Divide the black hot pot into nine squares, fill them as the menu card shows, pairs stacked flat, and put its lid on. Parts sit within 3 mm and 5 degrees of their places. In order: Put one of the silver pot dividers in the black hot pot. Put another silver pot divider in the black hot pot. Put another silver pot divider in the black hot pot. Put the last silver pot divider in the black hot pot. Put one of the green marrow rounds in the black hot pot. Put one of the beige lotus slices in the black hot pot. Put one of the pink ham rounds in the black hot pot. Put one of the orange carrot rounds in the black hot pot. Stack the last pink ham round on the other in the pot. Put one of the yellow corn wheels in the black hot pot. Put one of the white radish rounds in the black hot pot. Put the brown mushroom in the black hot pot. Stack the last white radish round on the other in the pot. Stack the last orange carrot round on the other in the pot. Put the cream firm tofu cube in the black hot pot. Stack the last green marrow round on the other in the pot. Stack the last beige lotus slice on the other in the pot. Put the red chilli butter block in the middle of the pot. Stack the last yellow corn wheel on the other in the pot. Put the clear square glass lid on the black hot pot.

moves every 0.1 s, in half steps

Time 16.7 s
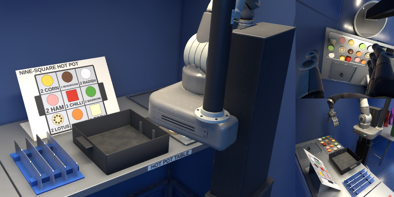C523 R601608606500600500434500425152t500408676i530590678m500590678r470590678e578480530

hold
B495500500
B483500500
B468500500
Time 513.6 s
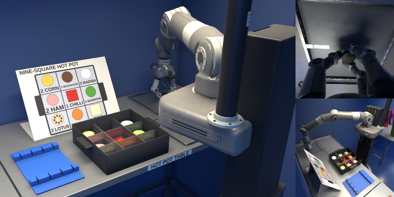C523 R524672677501600500580499559032t500481675i530500674m500536678r470503676e531560588

R500490500
R501480502
R503470501t500517493i500499500m500480496r500499500
R503464501
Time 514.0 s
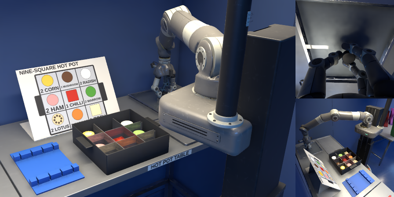C523 R524670677500600500580500559032t500482675i530499674m500537678r470503676e531558588

R500460500
R498468501m500478494
R499480498
R501492497
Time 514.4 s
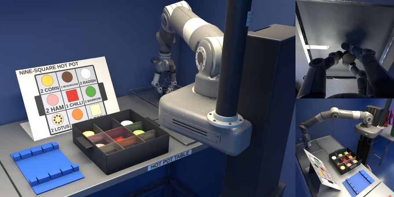C523 R524664677500600500580500559032t500482675i530498674m500538679r470503676e531554588

R500494500
hold
hold
R502476499
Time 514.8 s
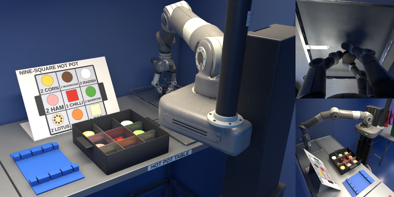C523 R524664677500600500580500559032t500482675i530498674m500538679r470503676e531554588

R501452497
R501418497
R500398491
R501400469
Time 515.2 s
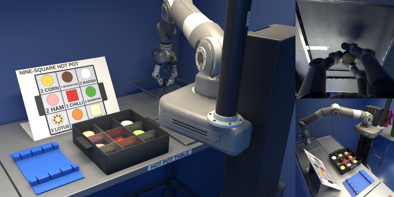C523 R525650677500600500580500559032t500482675i530498674m500538679r470503676e530543585

R499420441501500497500
R497450417
R496474403
R497490396i500499500m500477494r500500501
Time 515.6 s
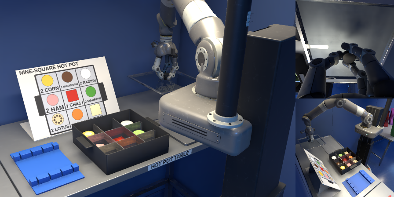C523 R524639661501600501580499559032t500482675i530498674m500538679r470503676e526520574

R497494392
R497496389
R497496389
R497496392
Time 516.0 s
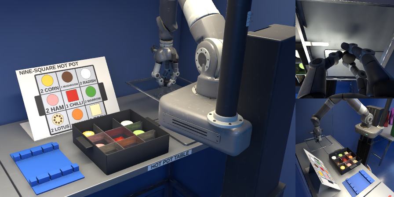C523 R523639637501600501580499559032t500483675i530498674m500538679r470503677e524505562

R493494394
R484496394499500498500
R475498395
R465498398
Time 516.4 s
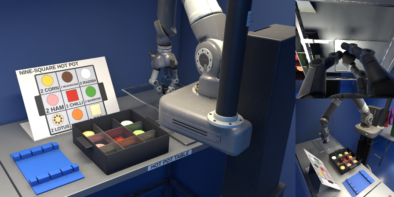C523 R520640613501600502580498559032t500483675i530498674m500538679r470503677e523494549

R459494403499500498500
R452494406
R446494409m500476493
R439494413e482482448
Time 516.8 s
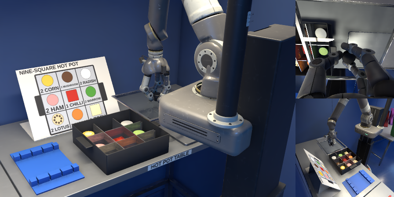C523 R510640593501600502580498559032t500483675i530498674m500538679r470503677e519488537

R435492417499500498500e481488451
R432494419e474490450
R430494420e473494448
R430492420
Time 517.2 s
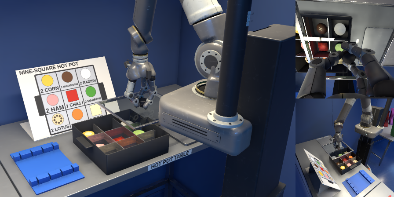C523 R494639575502600501581497559032t500483675i530498674m500538678r470503677e513486526

R429492418
R429498418500500500500
R430506420
R446518441
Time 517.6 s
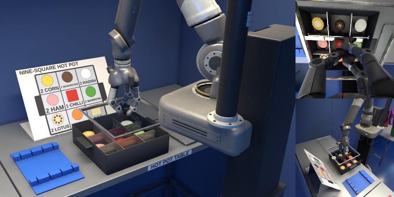C523 R479640557502600502581497559032t500483675i530498674m500538678r470503677e507486515

R471526468
R491520489
R499504498500500500500
hold
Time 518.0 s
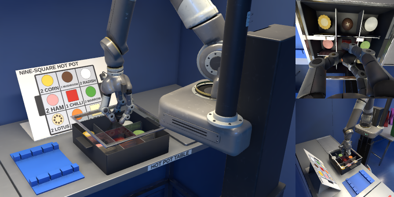C523 R474645553502600502581497559032t500482675i530498674m500538678r470503677e502489514

hold
hold
hold
hold
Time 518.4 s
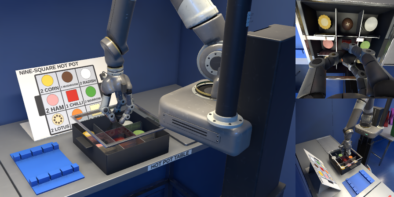C523 R475645553502600502581497559032t500482675i530498674m500538678r470503677e502489514

R500506500
R501518502
R501520502
R501512502t500516494m500475493r500501501
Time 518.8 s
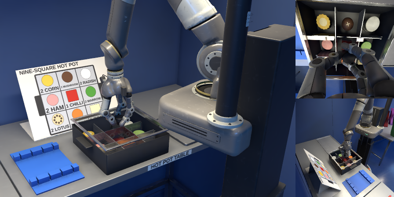C523 R474649553503600501581497559032t500482675i530498674m500538678r470503677e500491516

R502506499
R502506499
R500508500
R500508500
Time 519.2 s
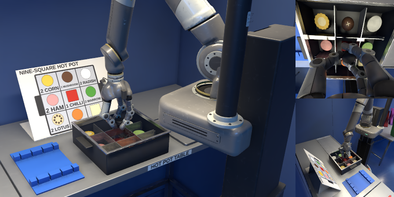C523 R475651553502600502581497559032t500482675i530498674m500538678r470504678e498493518

hold
hold
hold
hold
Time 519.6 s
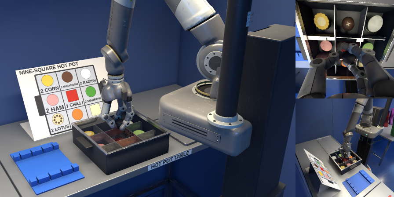C523 R475652553502600501581498559032t500483675i530498674m500538679r470504678e498493519

R500502500500500500500t500512495m500482496
Rt500504499m500493499
Rt500499500i500501500m500501500r500501500
Rt500497500i500502500m500502500r500502500
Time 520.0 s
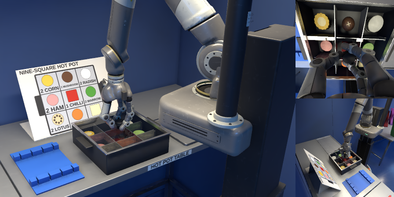C523 R474652553502600501581498559034t500482675i530498674m500539679r470504678e498493519

Rt500496500i500504500m500503500r500504500
Rt500495500i500505500m500503499r500506500
Rt500486500i500520502m500511499r500518500
Rt500477500i500527504m500518499r500540500
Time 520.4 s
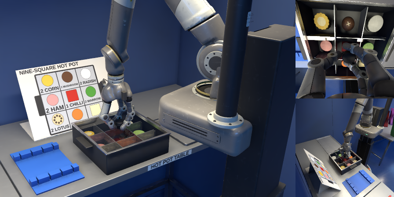C523 R475652553502600501581498559044t500477675i530505674m500544678r470509677e498493519

Rt500468500i500533505m500523500r500549498
R500500500t500463498i500534503m500522500r500534499
Rt500465497i500522502m500512500r500516500
Rt500484498i500518499m500503499r500503501
